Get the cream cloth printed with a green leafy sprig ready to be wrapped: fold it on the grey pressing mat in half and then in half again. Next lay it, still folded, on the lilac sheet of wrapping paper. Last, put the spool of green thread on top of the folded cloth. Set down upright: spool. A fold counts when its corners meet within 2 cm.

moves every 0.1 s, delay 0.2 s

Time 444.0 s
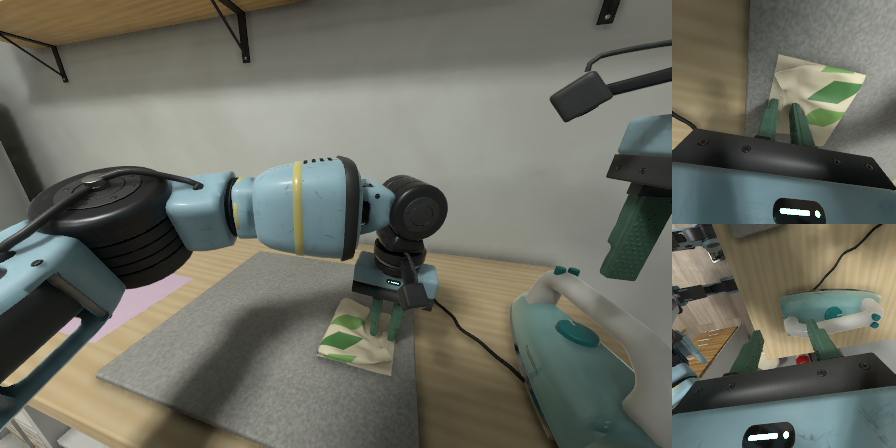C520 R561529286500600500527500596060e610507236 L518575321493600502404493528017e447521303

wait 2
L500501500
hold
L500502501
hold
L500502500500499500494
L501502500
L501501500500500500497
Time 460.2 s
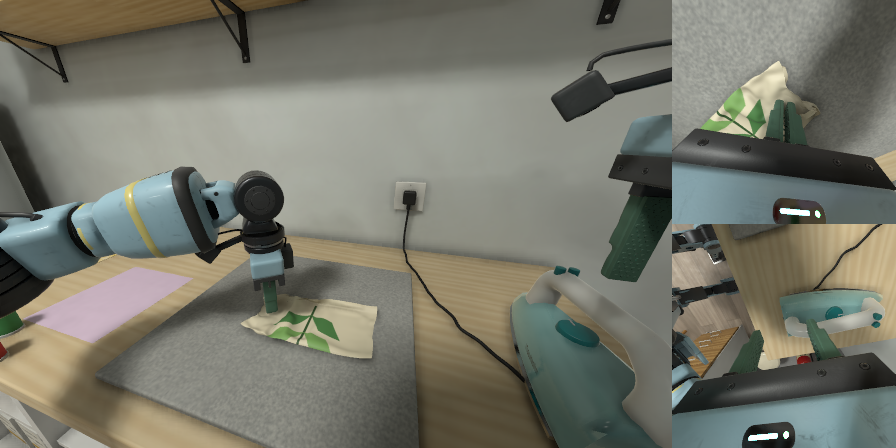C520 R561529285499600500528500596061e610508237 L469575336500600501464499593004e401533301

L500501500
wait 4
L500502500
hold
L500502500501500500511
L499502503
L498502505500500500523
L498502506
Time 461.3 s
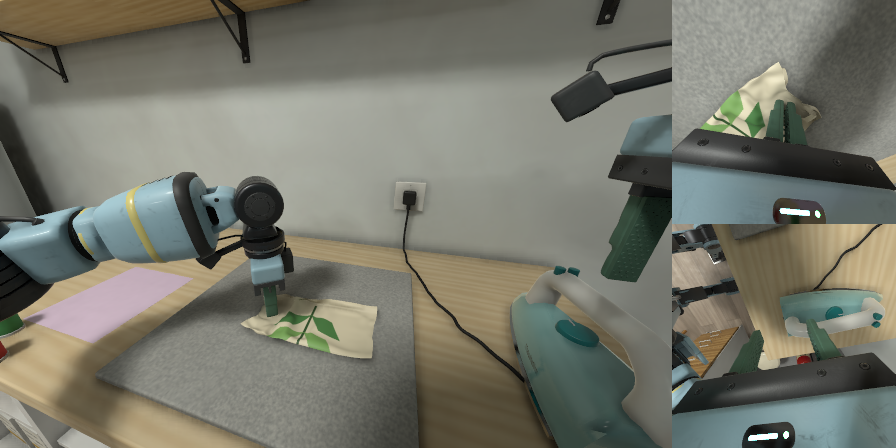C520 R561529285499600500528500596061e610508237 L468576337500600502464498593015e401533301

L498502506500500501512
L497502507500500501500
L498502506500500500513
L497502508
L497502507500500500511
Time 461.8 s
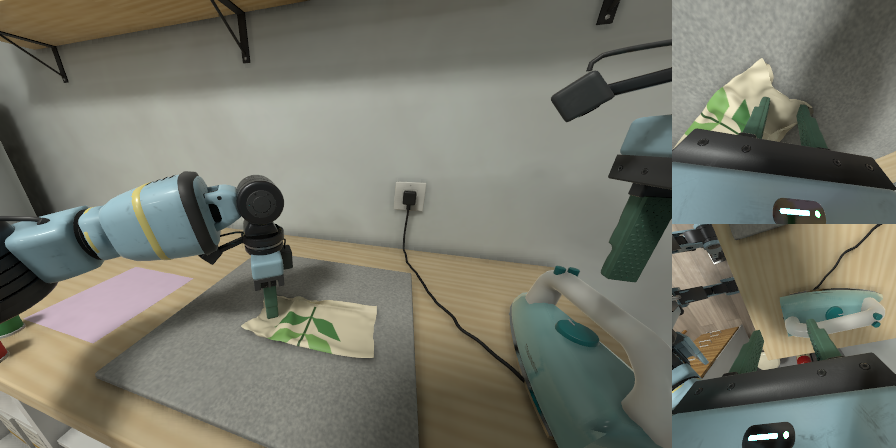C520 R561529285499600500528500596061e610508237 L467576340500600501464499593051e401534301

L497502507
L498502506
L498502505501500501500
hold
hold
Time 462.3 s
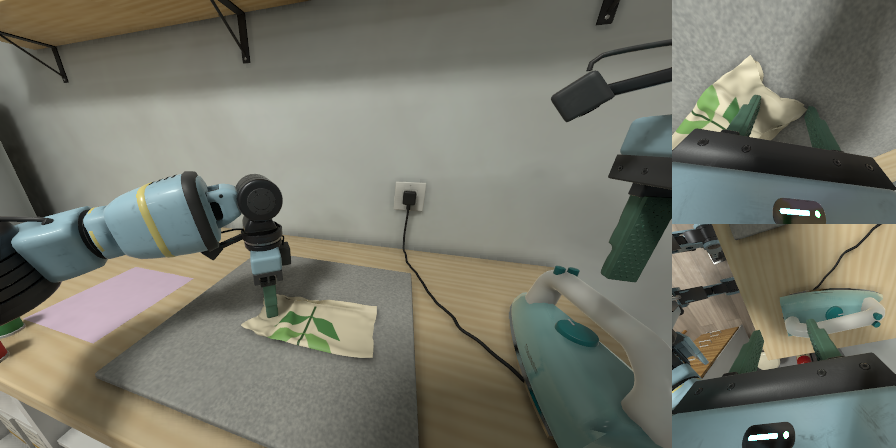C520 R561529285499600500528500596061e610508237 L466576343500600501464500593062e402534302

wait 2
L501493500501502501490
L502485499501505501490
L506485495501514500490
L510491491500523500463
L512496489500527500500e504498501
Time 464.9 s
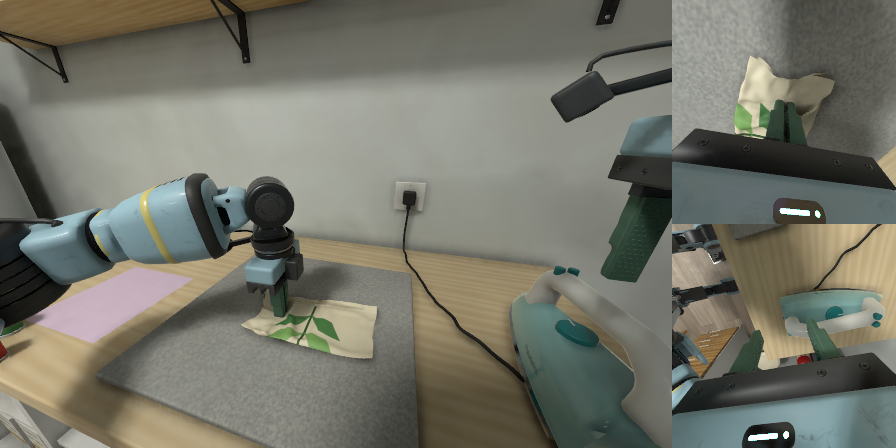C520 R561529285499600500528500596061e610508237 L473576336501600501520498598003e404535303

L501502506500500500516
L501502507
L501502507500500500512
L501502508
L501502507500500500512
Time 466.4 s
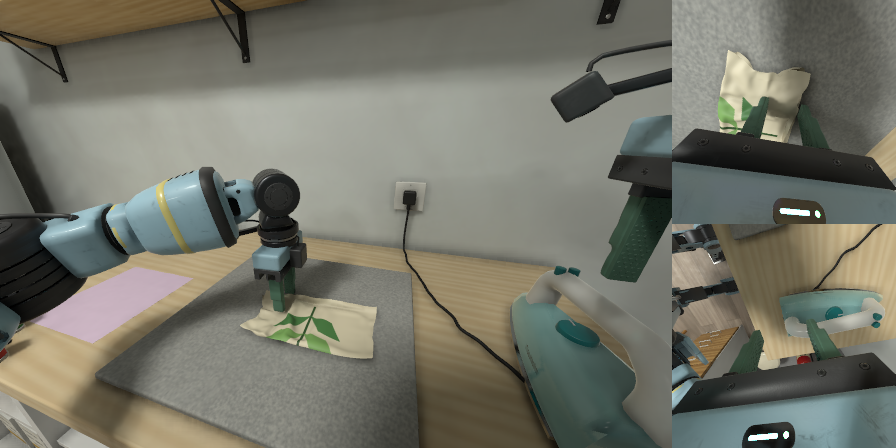C520 R561529285499600500528500596061e610508237 L473572341501600501514499599038e407533304

L492498496499461499495e491497496
L492498495499462499500e491497496
L492498495499462499494e490496495
L492498495499462499500
L492499496499461499495
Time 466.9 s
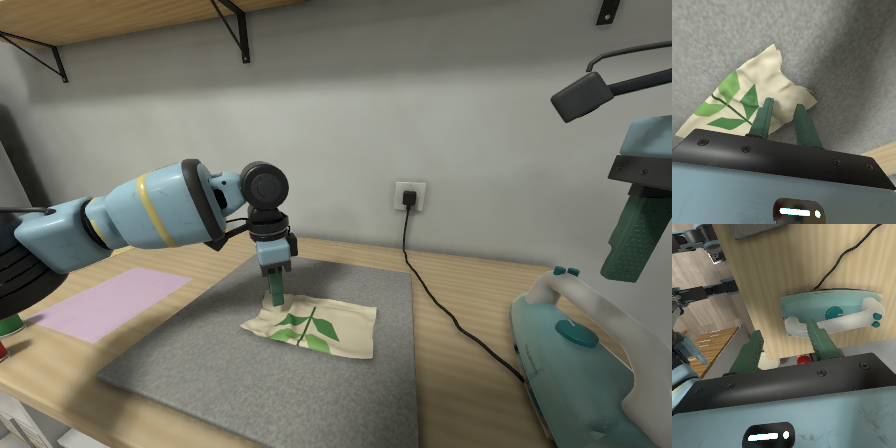C520 R561530285499600500528500596061e610508237 L469570340502600500447501584024e403531301

L493499497499462499500
L494501496499464499500
L494508497499472499500e492499496
L495514498500482499500
L497516498500491500500
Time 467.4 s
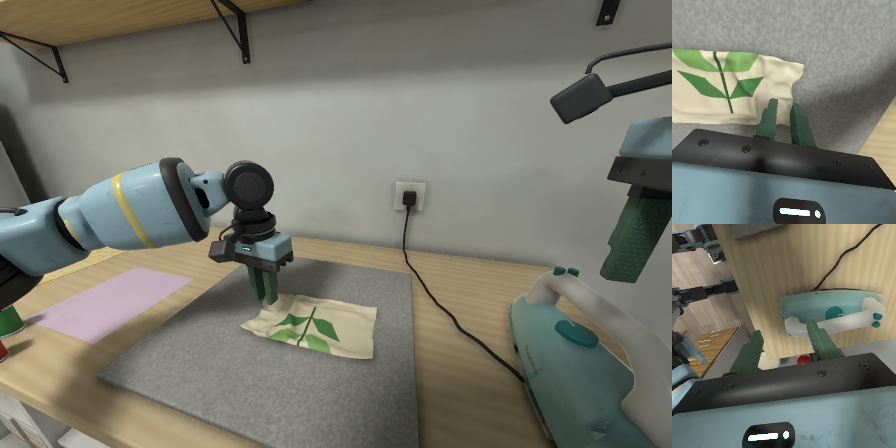C520 R561530285499600500528500596061e610508237 L465571337504600499404504527019e398531299

L499514499500497500497
L501508500500500500497
hold
L500501500
hold
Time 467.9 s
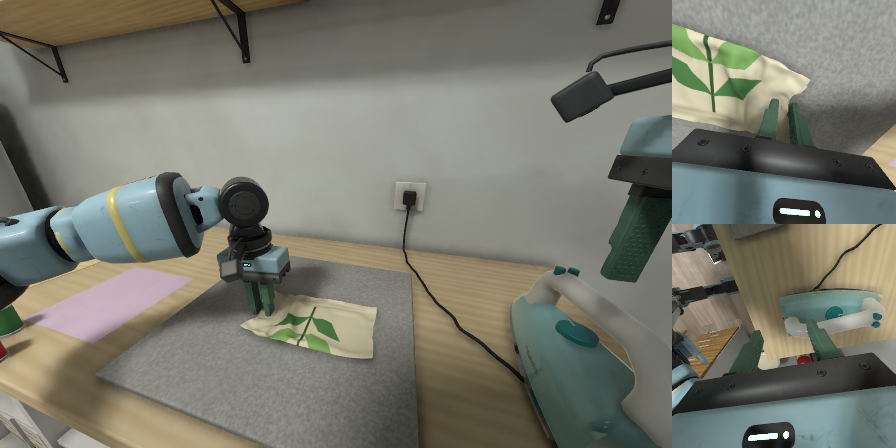C520 R561529285499600500528500596061e610508237 L465576337504600500402504518016e396533299

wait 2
L500502500
hold
L500503500500500500496
L499503500500500499500
L498503501499500499496
hold
L498504501500500500497
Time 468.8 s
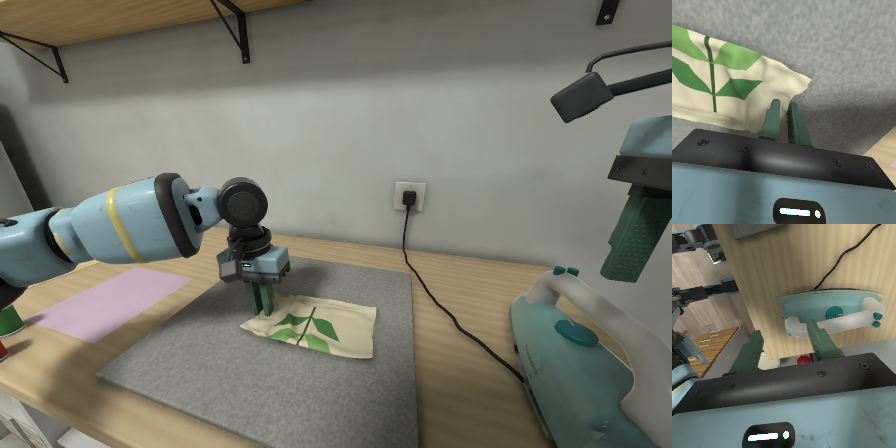C520 R561530285499600500528500596061e610508237 L465576337506600499402506519007e396533299

hold
L497504500500500500500
hold
L497504501499500500500
hold
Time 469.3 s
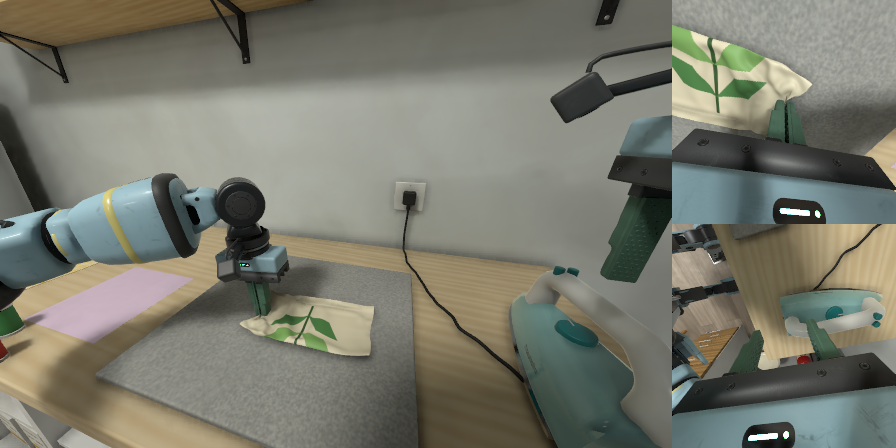C520 R561530285499600500528500596061e610508237 L464576337507600500402507519002e395533298

hold
hold
hold
L501494500501501504500
L504484500502503507500
L512475498502503509500
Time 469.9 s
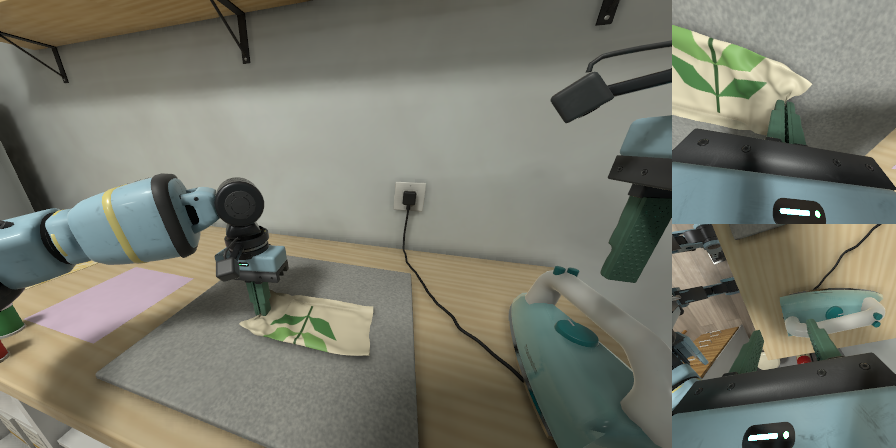C520 R561530285499600500528500596061e610508237 L464575337505600499402505520002e396533299

L519472496502501510500
L524473495503500511500
L526476495503500511500e540477505
L530481495503500512500e545477503
L532487494503500514500
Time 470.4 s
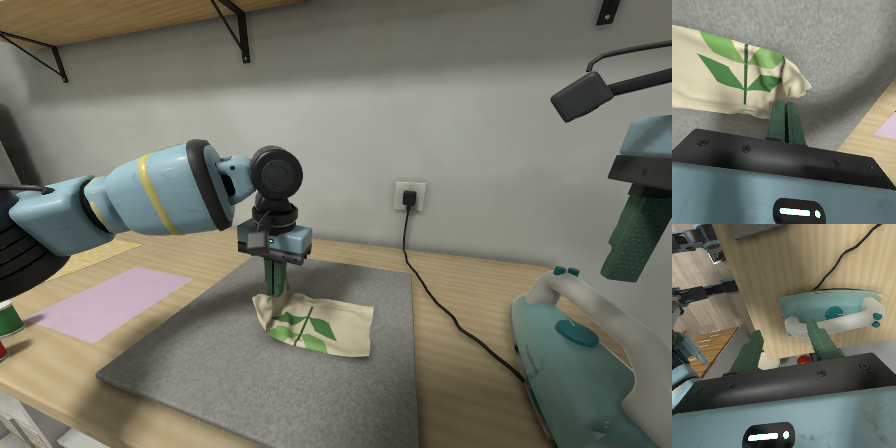C520 R561530285499600500528500596061e610508237 L476561334485599504404484522002e413522302

L533494493504500514500
L533500493504500513500
L533505493503500513500e551495496
L532510494503500512500e549494492
L530515494503500509500e544498492
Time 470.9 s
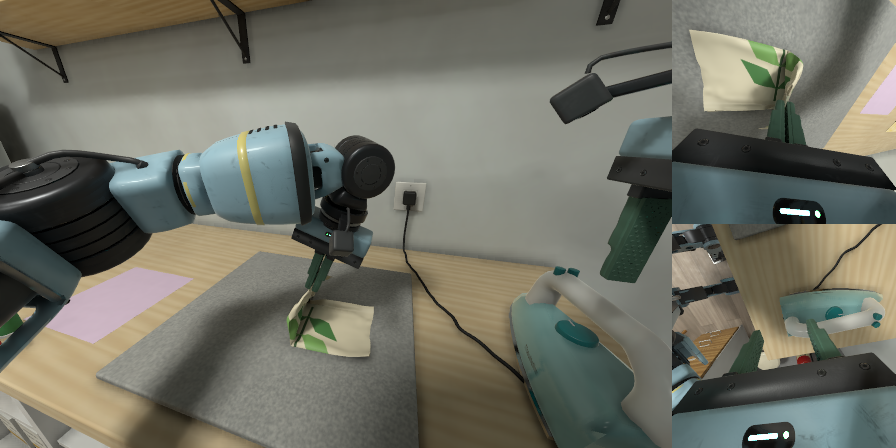C520 R561530285500600500528500596061e610508237 L493559331462592509410461521002e441516302

L527518495502500506500e537505494
L521517496501500504500
L515514497501500503500
L508508499
hold
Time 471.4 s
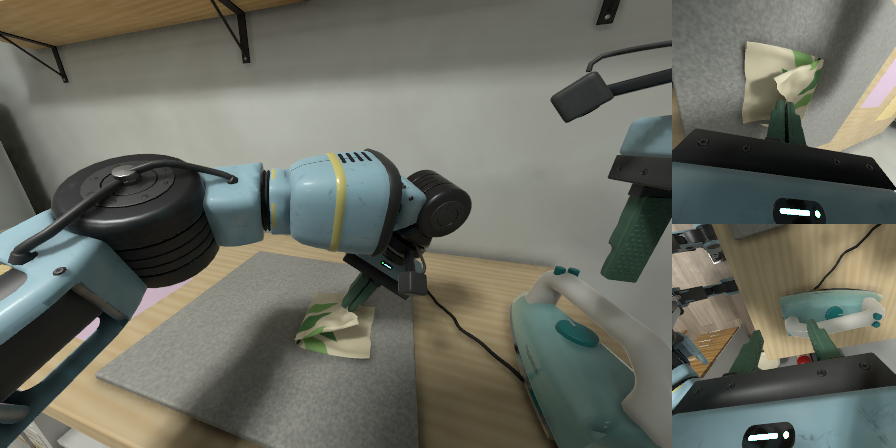C520 R561529285499600500528500596061e610508237 L506567328451587511415450519002e459519299

L500500500
hold
hold
hold
hold
L504500500
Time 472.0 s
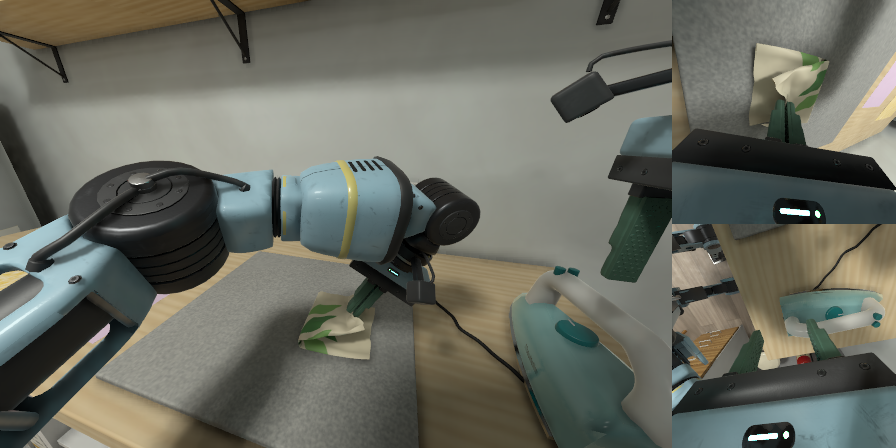C520 R561529285499600500528500596061e610508237 L506568328451587511415450519002e460519299

L508501499
L509502498
L507502499
L504501499
hold
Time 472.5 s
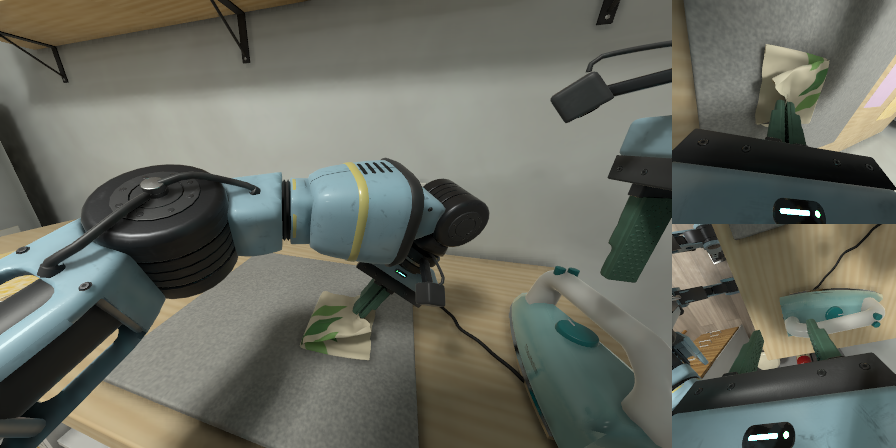C520 R561530285499600500528500596061e610508237 L510569328451587511415450519002e463520298

L501500500
hold
hold
hold
hold
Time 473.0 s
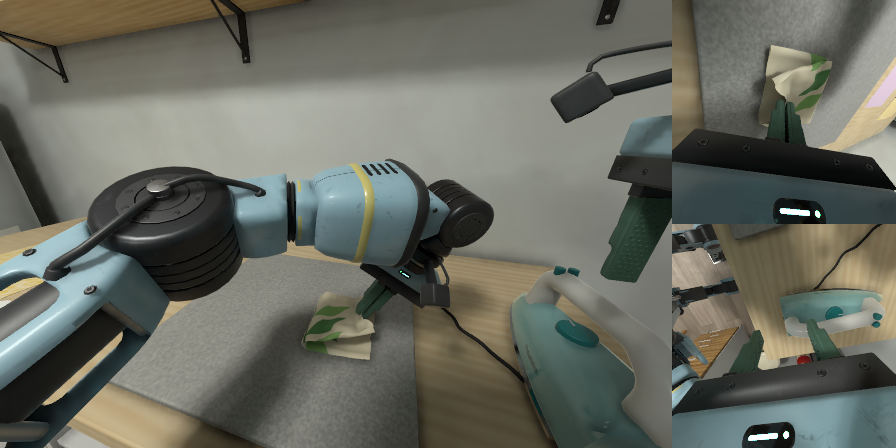C520 R561530285499600500528500596061e610508237 L510569328451587511415450519002e464520298

hold
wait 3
L498505499
L496510497
L495511497
L496509498500500500510
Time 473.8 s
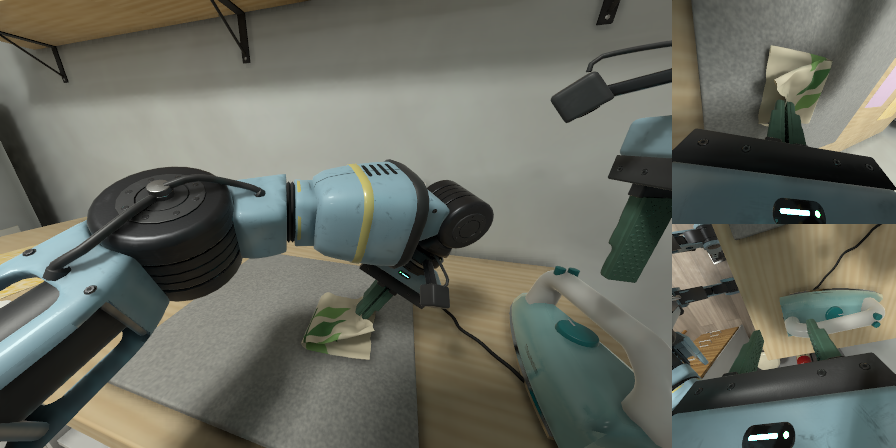C520 R561530285499600500528500596061e610508237 L510571327451587511415450519002e462521299

L499504498
L501497499
L503489499499500499500
L503484499499501497500
L496487501497501488500e475490504
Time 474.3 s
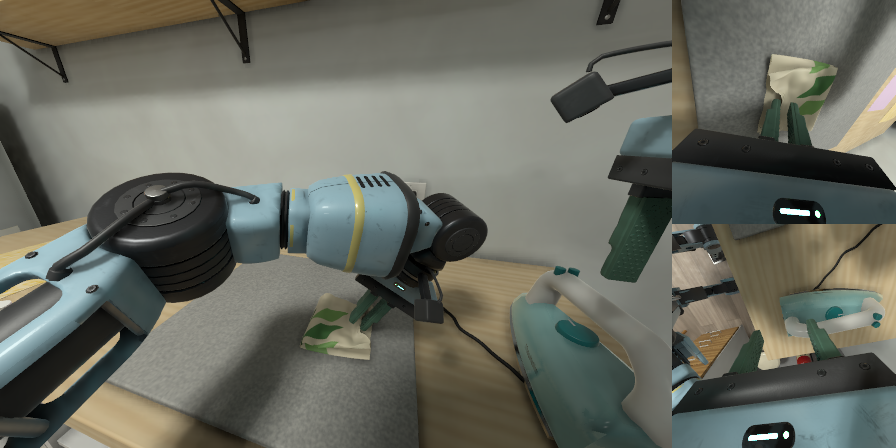C520 R561530285499600500528500596061e610508237 L509572326451587511415450519012e461521299

L487493503494502479496e451492511
L481495504493503475500
L481495504493503475500
L485496503494502479500
L488497503496501484500
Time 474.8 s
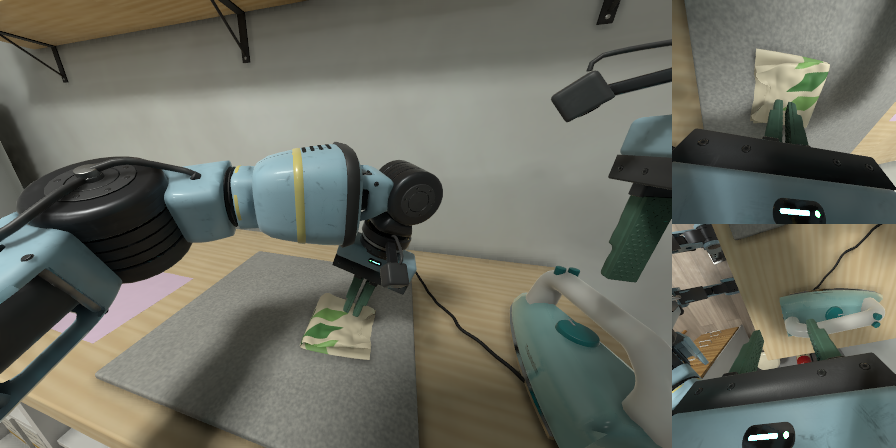C520 R561529285499600500528500596061e610508237 L504566327481598505405481525005e437519304

L494498501497501491500
L498499500
L500500500500500500504
L500501500500499500504
hold
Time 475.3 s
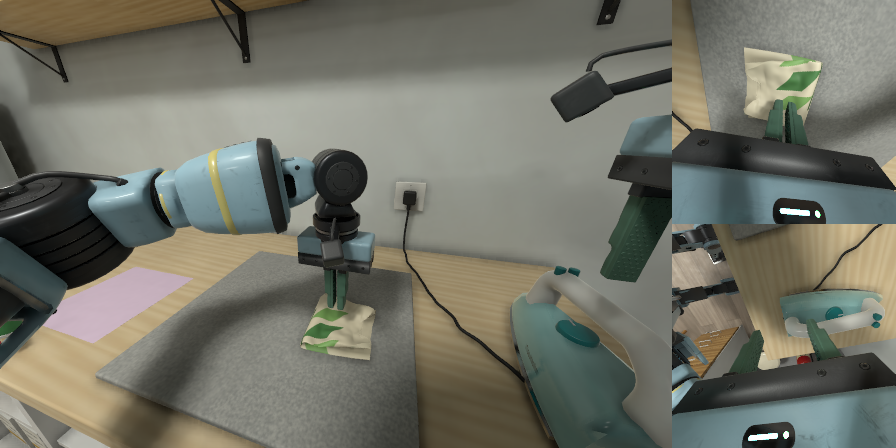C520 R560529285499600500528500596061e610508237 L499565328501600500404501528005e426522304

L500500500500500500500
hold
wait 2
L501508500500500500503
L502517500500500499503
L502521500499500499495
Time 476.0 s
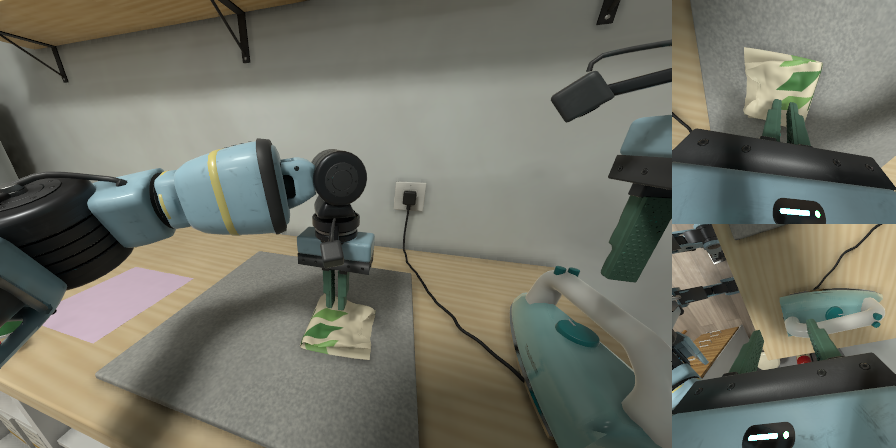C520 R561529285499600500528500596061e610508237 L500566328501600500404501527011e426523305

L502520500
L502515499e499504501
L501511499
L500505500
hold
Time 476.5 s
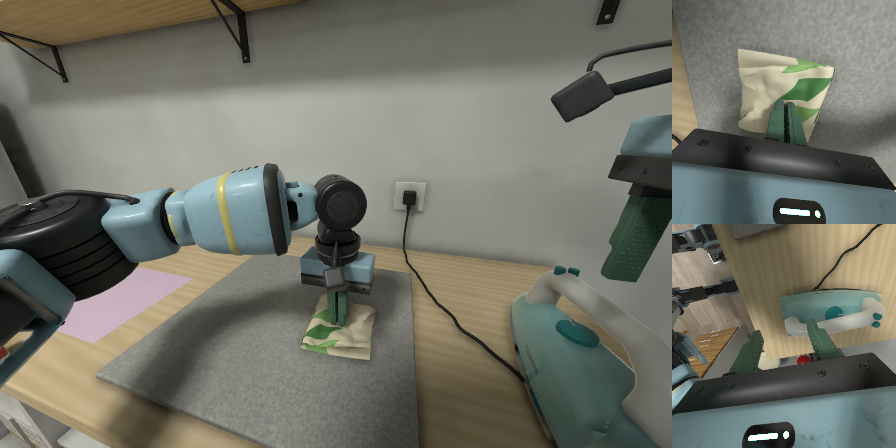C520 R561529285499600500528500596061e610508237 L501575328502600499404502527003e426527306

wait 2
L500502500
hold
L500503500
hold
L500504500
hold
L501504500500500500509
L502504499
L503504499500500500511
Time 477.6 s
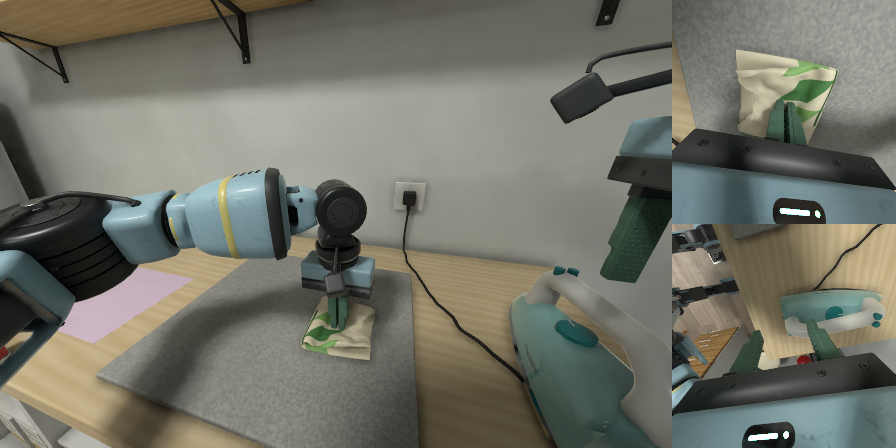C520 R561530285499600500528500596061e610508237 L501576328503600500404503527011e426527306

L504504499
L504504499500500500509
L505503499
L504504499
hold
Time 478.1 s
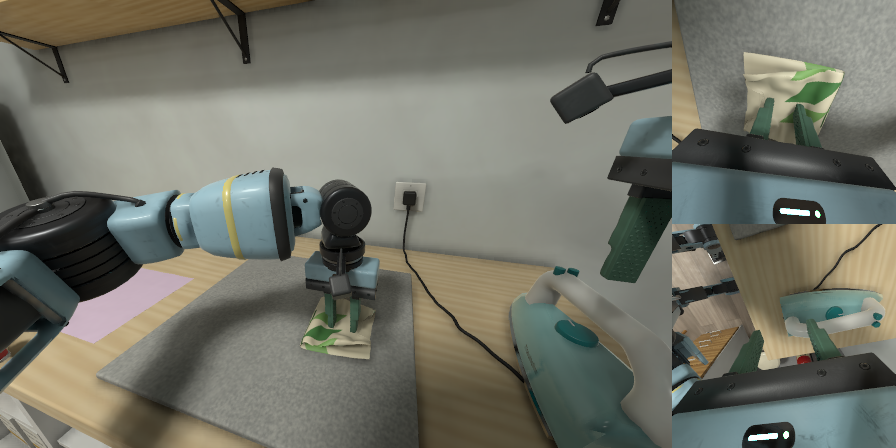C520 R561530285499600500528500596061e610508237 L503576328503600500404502527030e428527306

hold
hold
L502504500499500500500
L502504500500500501500
L503503499500500502505
